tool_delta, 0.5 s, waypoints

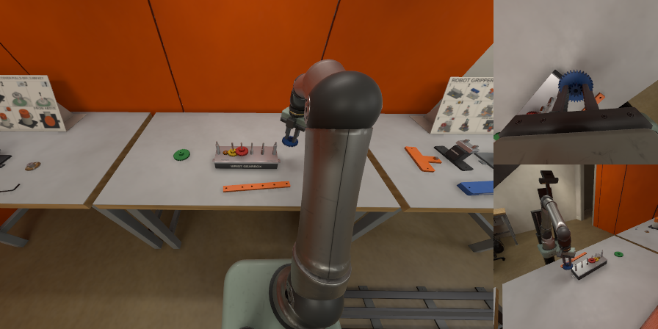R 194 464 565, 0 100 0, 73 0 -68, 26. Camera 615, 0 75 66, 100 0 0

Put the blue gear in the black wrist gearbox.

R386374490500499498474
